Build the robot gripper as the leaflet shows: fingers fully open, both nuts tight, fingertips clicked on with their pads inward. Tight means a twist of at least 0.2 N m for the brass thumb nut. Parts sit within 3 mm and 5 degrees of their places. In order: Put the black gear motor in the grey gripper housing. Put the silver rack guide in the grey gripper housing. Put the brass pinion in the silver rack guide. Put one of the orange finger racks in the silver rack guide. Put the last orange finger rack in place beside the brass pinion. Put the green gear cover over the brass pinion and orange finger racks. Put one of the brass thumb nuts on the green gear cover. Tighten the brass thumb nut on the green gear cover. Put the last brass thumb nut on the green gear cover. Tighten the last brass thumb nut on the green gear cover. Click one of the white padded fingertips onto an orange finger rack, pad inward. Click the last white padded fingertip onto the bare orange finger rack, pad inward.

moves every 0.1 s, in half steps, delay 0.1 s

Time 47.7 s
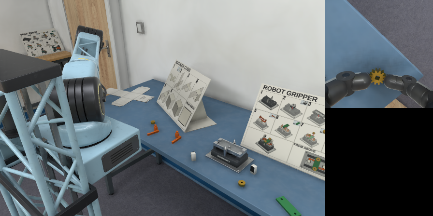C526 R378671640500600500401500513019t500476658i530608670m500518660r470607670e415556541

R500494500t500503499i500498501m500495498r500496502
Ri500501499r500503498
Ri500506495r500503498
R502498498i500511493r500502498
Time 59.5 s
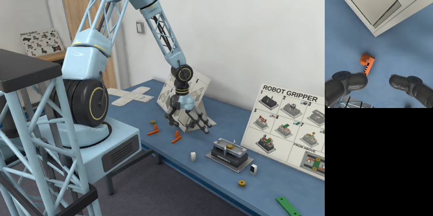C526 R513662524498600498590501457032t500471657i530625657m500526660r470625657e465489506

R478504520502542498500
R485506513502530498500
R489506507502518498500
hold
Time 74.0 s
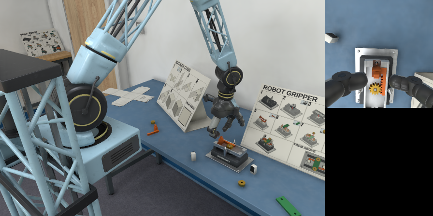C526 R552651491495599509575497566032t500470658i530617663m500526660r470618663e507481460

R446500544496538500500i500505496r500505496
R432508553498548500500
R423510558498552500500
R421512560498552500500i500503497
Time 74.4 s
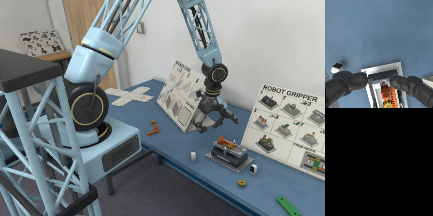C526 R541652500498600508591499542032t500471658i530622660m500527660r470625657e498479469

R423512562496552500500
R425514558496552500500i500502498e441502558
R424512554498554500500e448502544
R422510552498554500500e449502540
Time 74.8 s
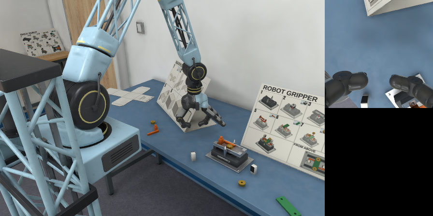C526 R525654513501600506600499505032t500471658i530624657m500527660r470625657e486479483

R421510558498552500500e444506544
R421512562498552502500e442510546
R423514560498554502500e440512545
R423514556498554502500e442512544
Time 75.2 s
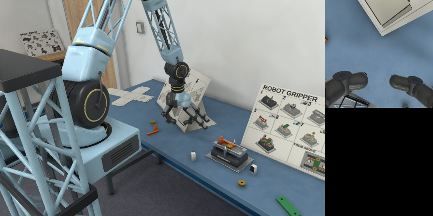C526 R509657524502600504594499467032t500471658i530625657m500527660r470625657e474480492

R424514554498552502500e436514543
R425512556500552502500e424516546
R430510555500550502500e420518544
R438510549498544502500e429520539
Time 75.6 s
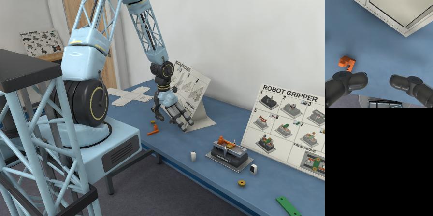C526 R493659536502600502575500434032t500471658i530625657m500527660r470625657e460484501

R449512540498538502500
R457512535500530502500
R466510529500524502500
R476510520500516502500
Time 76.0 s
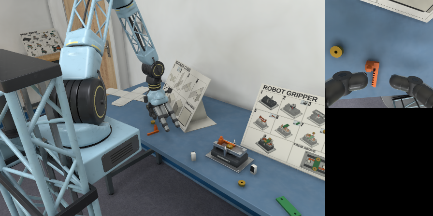C526 R483662544501600500555500417032t500471658i530625657m500527660r470625657e447488509

R487508511500508502500
hold
hold
R500500498500500500500
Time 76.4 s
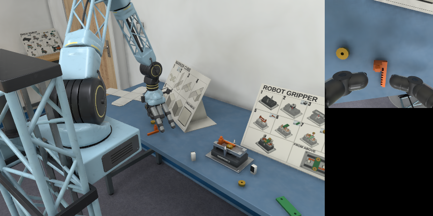C526 R480663547500600500550500414032t500471658i530625657m500527660r470625657e444490511

hold
hold
R500516500500502500500
R498532502
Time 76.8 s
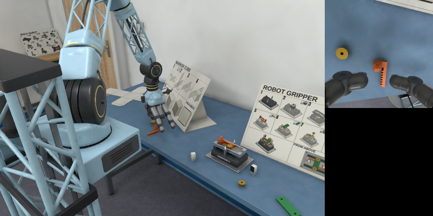C526 R480663547500600500550500413032t500471658i530625657m500527660r470625657e444490511

R498538502
R500534500
R500526500
R500520500
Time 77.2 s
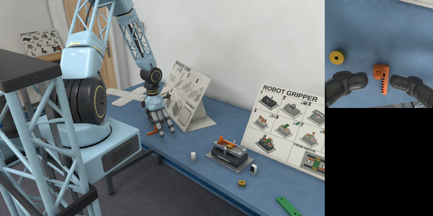C526 R480671547500600500550500413032t500471658i530625657m500527660r470625657e446494515

R500512502
R500506500
hold
hold
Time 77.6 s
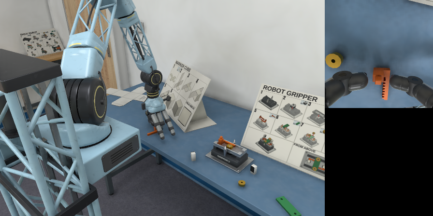C526 R480673547500600500549500413032t500471658i530625657m500527660r470625657e448497516

R500500500
hold
Rt500502500m500499500
Rt500505500m500495500
hold
Rt500504500m500495500
Rt500503500m500495500
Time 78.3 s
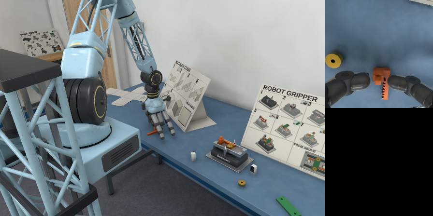C526 R480673547500600500549500413024t500475658i530625657m500523660r470625657e448497516

Rt500503500m500495500
Rm500495500
Rt500504499m500495500
Rt500504499m500495500
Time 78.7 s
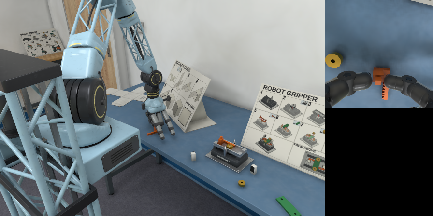C526 R480673547500600500549500413016t500478658i530625657m500517660r470625657e448497516

Rt500504499m500495500
Rt500499500m500499500
Rt500501499i500498502m500496498r500498501
R500500500i500494505m500496497r500496504
R502496500t500503499i500493506m500495498r500494505
R502488500i500494505r500493506
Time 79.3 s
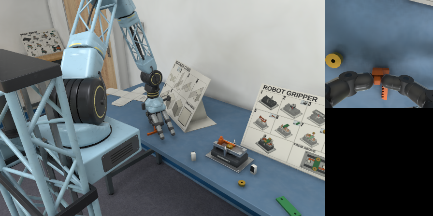C526 R480673547500600500549500413011t500480658i530623658m500514659r470623659e448497516

R502480500t500504498i500494505m500495498r500494505
R500474500t500505498i500494504m500494497r500494505
R500472498i500495504m500493497r500495504
R500472498t500506497i500495503m500492496
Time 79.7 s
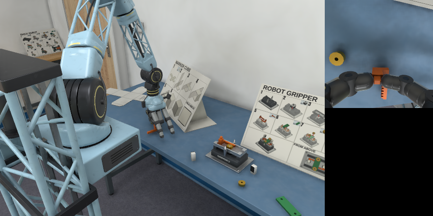C526 R480669547500600500550500413010t500480658i530615665m500514660r470616664e447494514

R500480498i500494504m500491496r500499501
Rt500507497i500495503m500490495r500499501
Ri500494504r500498501
Rt500508496i500494504m500488494r500497502
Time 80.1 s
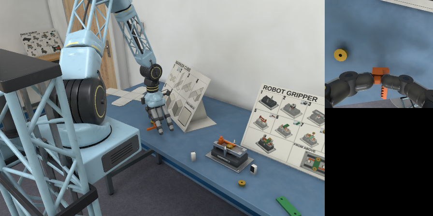C526 R480665547500600500549500413010t500480658i530609669m500514660r470613667e445491512

R502496498i500493504r500497502
R508486495500502502500r500495503
R517474487500508502500
R532470470500516502500i500497501m500488493r500496503
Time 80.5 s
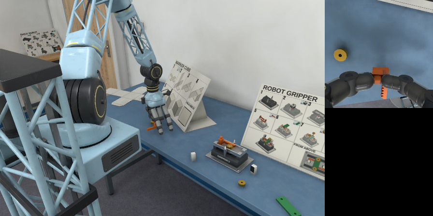C526 R481665546500600500549500413010t500480658i530602673m500514660r470609669e445491512

R548470456498522502500i500497501r500495503
R571476441498530504500i500496502r500496502
R585478434498536504500i500496502r500500499
R590480427500538502500r500499500
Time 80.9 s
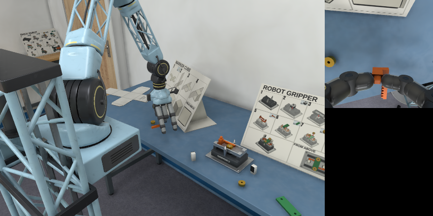C526 R490659538498600499535500406010t500480658i530598675m500514660r470603673e450486507

R590478425500538502500r500497501
R586478421498538502500r500494503
R586478421498538502500
R588482425498538502500r500495502
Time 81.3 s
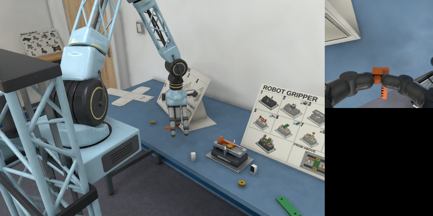C526 R508654522496600500508500400010t500480658i530595676m500514660r470600674e461483500

R592484427500538502500
R594482429500538502500
R590478433500536502500
R589478435500536502500
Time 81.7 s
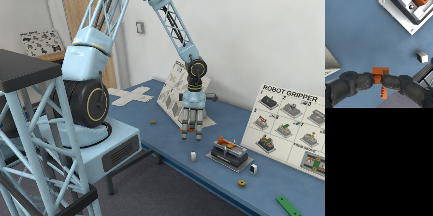C526 R527650507494600501481500402010t500480658i530595676m500514660r470595676e472482495

R588482433500538502500
R590482429500538502500
R588484425500538502500
R584488426500536500500
